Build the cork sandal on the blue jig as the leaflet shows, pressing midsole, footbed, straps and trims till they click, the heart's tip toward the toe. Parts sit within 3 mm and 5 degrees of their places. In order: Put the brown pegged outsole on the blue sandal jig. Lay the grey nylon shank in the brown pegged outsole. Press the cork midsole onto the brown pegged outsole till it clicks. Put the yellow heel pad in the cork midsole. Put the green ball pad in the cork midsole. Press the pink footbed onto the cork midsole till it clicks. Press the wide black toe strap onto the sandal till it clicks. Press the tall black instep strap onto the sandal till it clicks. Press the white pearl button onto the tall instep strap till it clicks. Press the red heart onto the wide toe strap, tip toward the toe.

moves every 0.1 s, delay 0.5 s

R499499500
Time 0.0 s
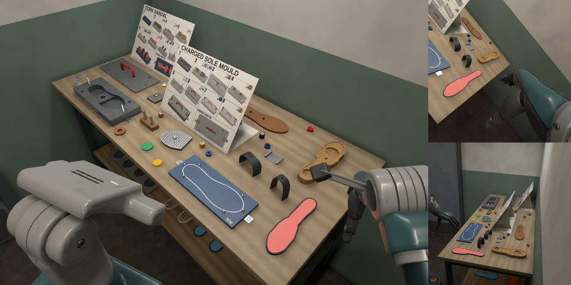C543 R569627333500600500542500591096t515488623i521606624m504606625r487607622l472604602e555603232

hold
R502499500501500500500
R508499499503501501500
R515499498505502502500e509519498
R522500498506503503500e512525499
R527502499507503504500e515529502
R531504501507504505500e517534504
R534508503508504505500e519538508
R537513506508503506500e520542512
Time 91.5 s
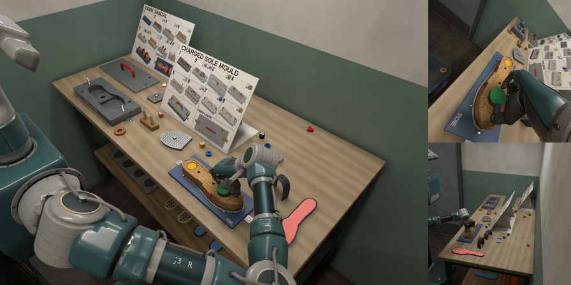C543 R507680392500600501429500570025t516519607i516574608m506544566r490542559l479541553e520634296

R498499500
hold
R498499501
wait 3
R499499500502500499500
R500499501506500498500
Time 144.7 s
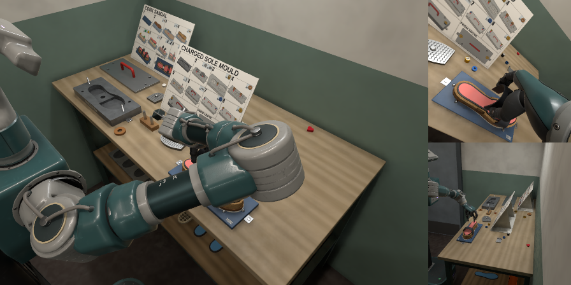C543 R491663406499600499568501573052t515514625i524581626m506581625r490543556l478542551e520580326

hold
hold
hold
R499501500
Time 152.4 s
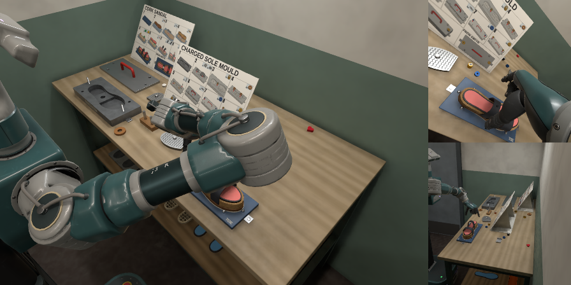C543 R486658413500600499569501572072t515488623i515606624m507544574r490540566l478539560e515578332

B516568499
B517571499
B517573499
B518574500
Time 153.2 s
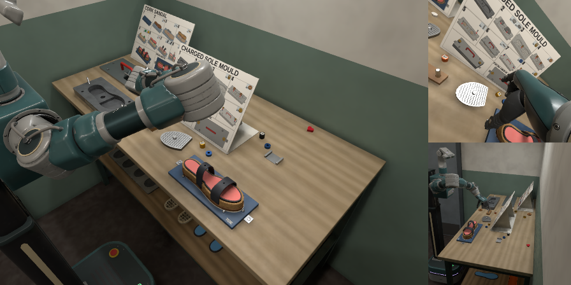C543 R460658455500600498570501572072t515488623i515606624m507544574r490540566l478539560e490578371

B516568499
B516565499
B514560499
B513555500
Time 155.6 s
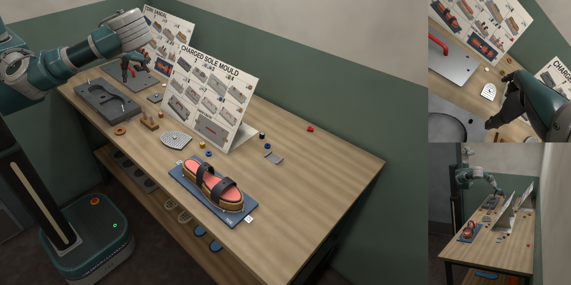C543 R414658529500600498570501571072t515488623i515606624m507544574r490540566l478539560e441579448

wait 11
R502501505500504500500t500503501i500497501
R506503511500509500500t500508502
R509506519500514500500i500496502
R512508523500517500500t500508501i500493501
R514508525500519499500t500506500i500494501
R515508525501520499500t500507500i500495500e492505533
R514507526501520499500i500496499
R514508526501520500500t500507500
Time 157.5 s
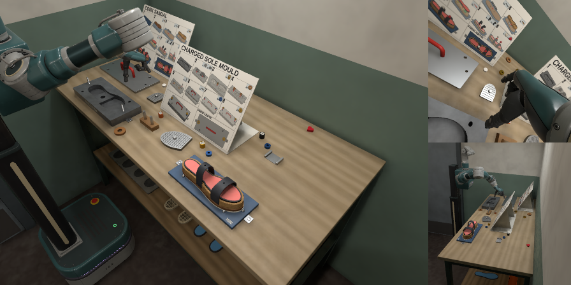C543 R415658530500600499574501567068t515490623i515603624m507544574r490540566l478539560e441579451

R514508526501520500500
R515508525500520499500t500507500i500495499
R515508525500520499500t500510500i500492499
R514510525501520499500t500511500i500491499e486514532
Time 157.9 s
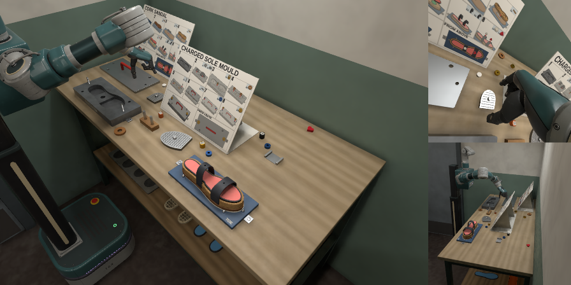C543 R420661539500600498587501549055t515499624i515593627m507544574r490540566l478539560e438581463

R514520524501519499500t500510500i499489500e485519532
R512531522501517499500t500501500i499495500e486529531
R508539515500512500500t501506499i501491499m500500499r500500499l501500499e493541521
R503539507500506500500t500499500i500498500m499500500r500500501l501500500e497538512
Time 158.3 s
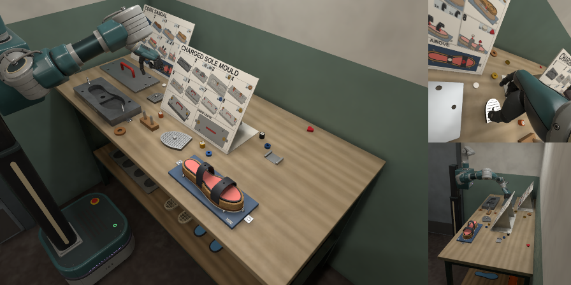C543 R427665551499600499598501519044t515507624i515589626m507544574r490540566l478539560e435586476

R500528501t500503500i500496500e499525505
R499514500t500503500i500497500r500500501
R499505500t501517497i502483497m500500498r500501498l500500498
Rt500501500i500499500m501500500r500501500l499500500
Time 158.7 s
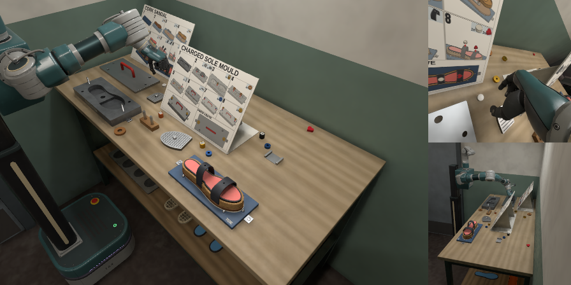C543 R433673561500600500600500492027t515518625i515577625m507544574r490540566l478539560e429594489

Rt500509498i500491498m500500499r500500499l500500499
Rt499493501i498508501m500500501r500500501l500500501
Ri499506501m500500501
hold
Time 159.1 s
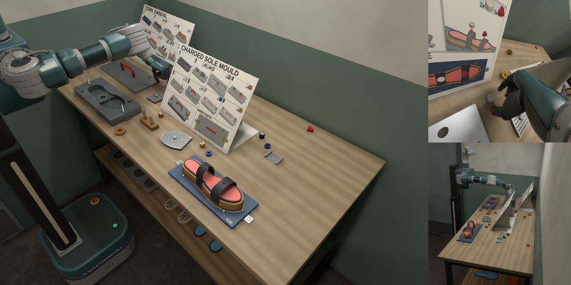C543 R434685563499600500599501487023t515520624i515572625m506543574r490540566l479539560e428604492

hold
hold
R499500499
hold
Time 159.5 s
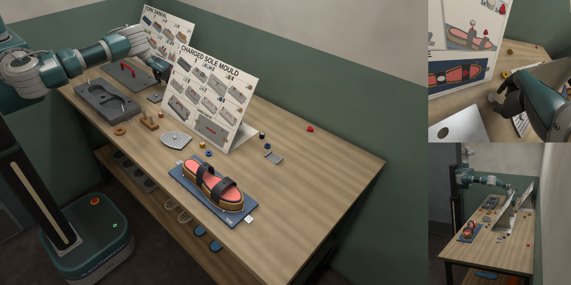C543 R434686563500600500599500487010t515529623i516564624m506543573r490540565l479539559e428605492

hold
R499499500
hold
hold
R499500501t500502500i500498500
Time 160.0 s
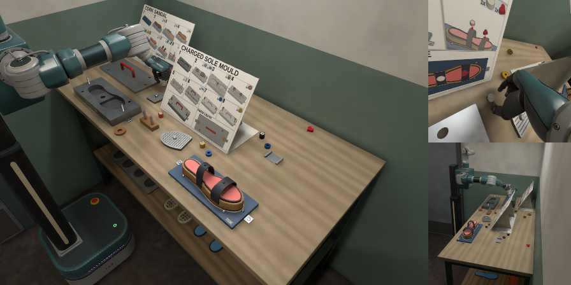C543 R434686563500600500599500487020t515522624i515571625m506543574r490540566l479539560e428605492

R499501503t501507499i501493499m500500499r500500499l500500499
R498502505500500499500t500502500i500498500m499500500r499500500l501500500
R498503505t501506499i501494499m500500499r500500499l500500499
R498504503t500497501i500502501m500500501r500500501l500500501
R498505500
R498506499
R499506499
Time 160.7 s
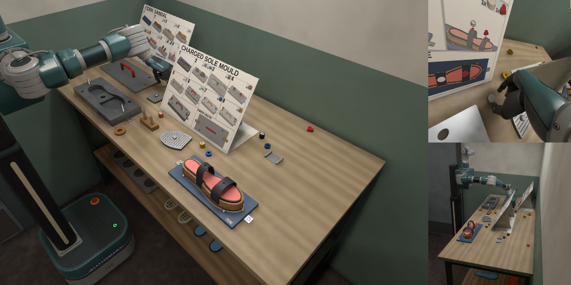C543 R434686564500600500599500487017t515524624i515569625m506543574r490540566l478539559e428605492

R499506500
R499505501
R499505500
R499506500
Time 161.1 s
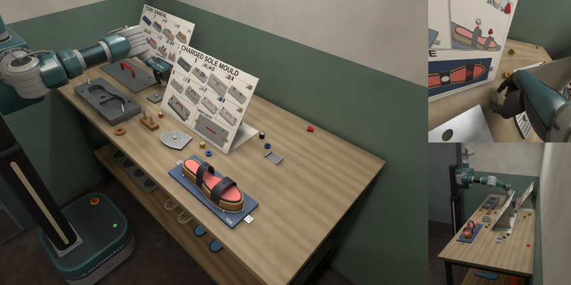C543 R434688565500600500599500487017t515524624i516569626m506543574r490540566l478539560e427606493

R499499500
Ri499501500
Ri499501499
R498500499
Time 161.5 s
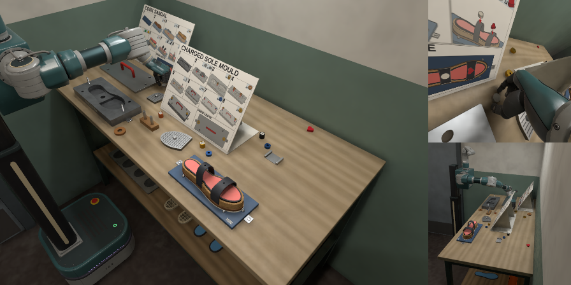C543 R434691565500600500599500487018t515524625i516569626m506543574r490540567l478539560e426608494

hold
hold
Rt500502500
Rt500506500i500497501
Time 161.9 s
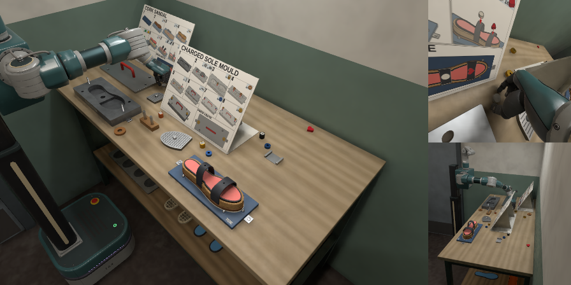C543 R434691565500600500599500487018t515523625i515570626m506543574r490540567l478539560e426609494

hold
Rt500505500i500495500
Rt500505500i501493500
Ri501493500
Ri500496500
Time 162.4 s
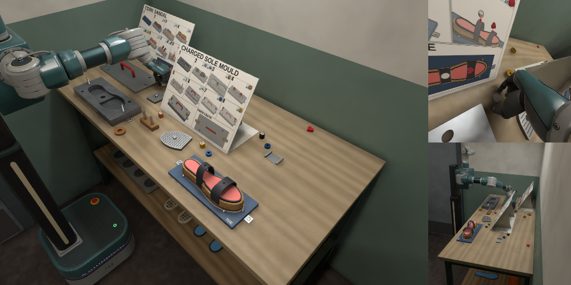C543 R434691565500600500599500487018t515524625i515570625m506543574r490540567l478539560e426609494

Rt500505498i500495498m500500499r500500499l501500499
R499500500t501511496i501490496m500500497r500500497l501500497
Rt501515495i502486495
Rm500500497r500500497l501500497
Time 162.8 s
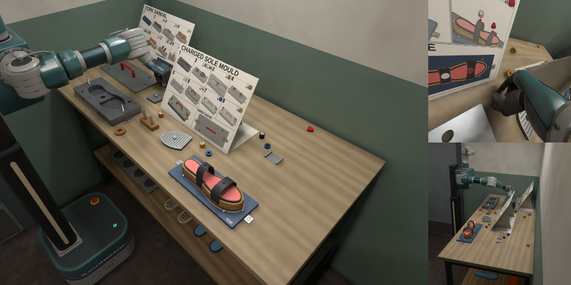C543 R434691565500600500599500487009t515530625i515565626m506543574r490540567l478539560e426609494

Rm500500497r500500497l501500497
Rm500500497r500500497
Rm500500497r500500497l500500498
Rm500500497r500500497l500500498
hold
Rm500500497r500501497l500501498
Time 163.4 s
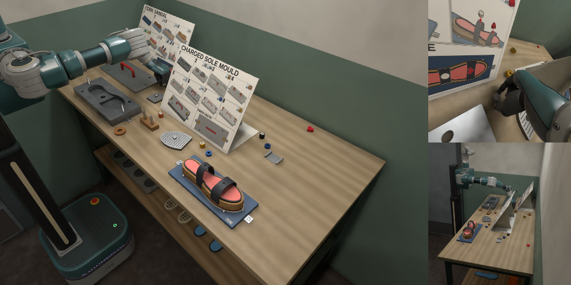C543 R434691565500600500599500487007t515531624i515563625m506544571r490540564l479539557e426609494

hold
Rm500500497
R499499499m500501498r499501499l500501499
R499490499
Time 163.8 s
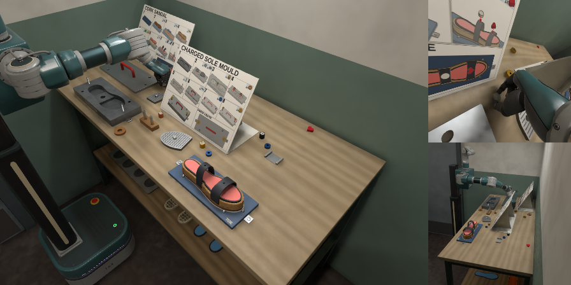C543 R434691565500600500599500487007t515531624i515563625m507544568r490540560l479539554e426609494

R499478500
R498463501r500501499l500501499
R498453500e502473494
R497447496500501500500e503469491
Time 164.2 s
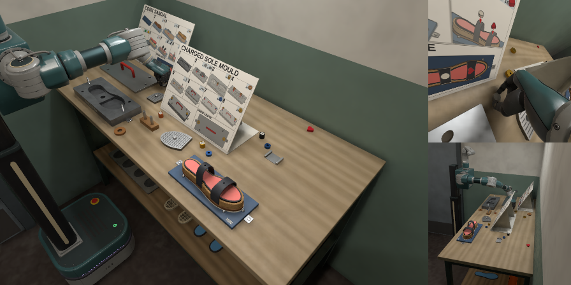C543 R434691565500600500599500487007t515531624i515563625m507544564r491541557l479540552e426609494

R496446490e505469486
R492455477500501500500e509472479
R488468463500502500500e513476471
R485482452500503501500e516483467
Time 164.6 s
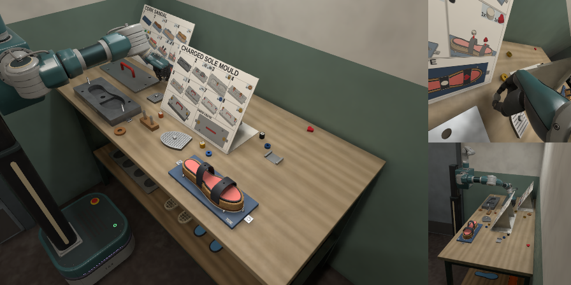C543 R434683565500600500599500487008t515531624i515563625m507545563r490542556l478541551e427604492

R484492448499503501500e516489466
R485499446499503501500
R488501445499503500500
R495501444499504500500
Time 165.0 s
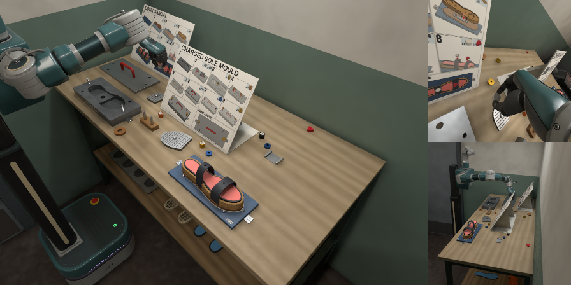C543 R433661559501600501599499486008t515531624i515563625m507545563r490542556l478542551e430592486

R504501445499504500500e513498456
R517501451499504501500e512499451
R527501458499503501500e510502450
R528501469500503500500
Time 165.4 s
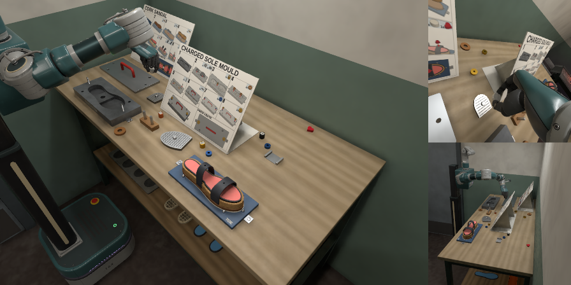C543 R428658537500600501598500482008t515531624i515563625m507545563r490542556l478542551e437586472

R522500479
R512500489
hold
hold
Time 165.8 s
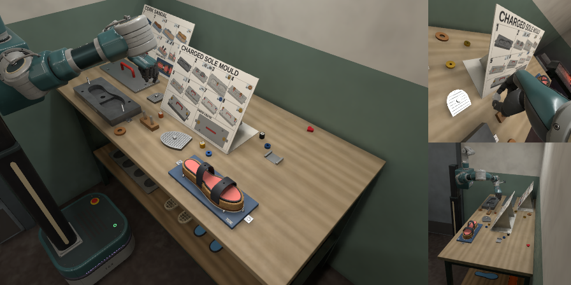C543 R432658516500600501597500477008t515531624i515563625m507545563r490542556l478542551e442585454

hold
hold
B499497494
B497492480
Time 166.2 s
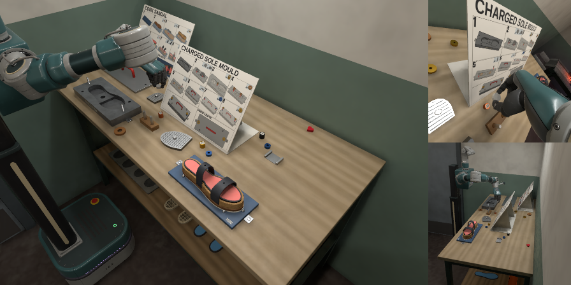C543 R440658509500600501597500475008t515531624i515563625m507545563r490542556l478542551e445587441

R499499499 B493484463
B490477447
B488472436
B487469428
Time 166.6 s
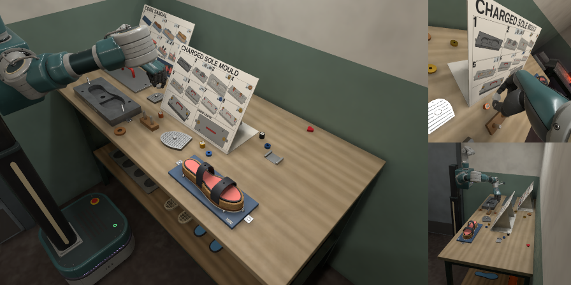C543 R440658509500600501597500475008t515531624i515563625m507545563r490542556l478542551e445587441

B486468425
B486469427
B487472433
B489476442
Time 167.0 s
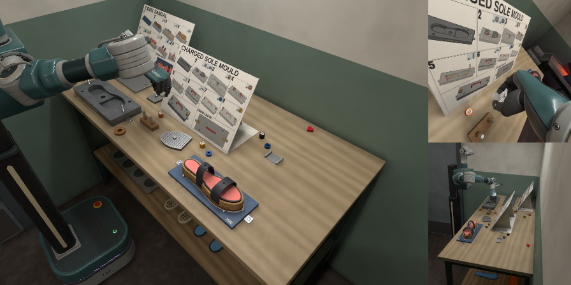C543 R448658489500600501594500465008t515531624i515563625m507545563r490542556l478542551e445587424

B492481455
B495488472
B498495489
R499500502499500500500
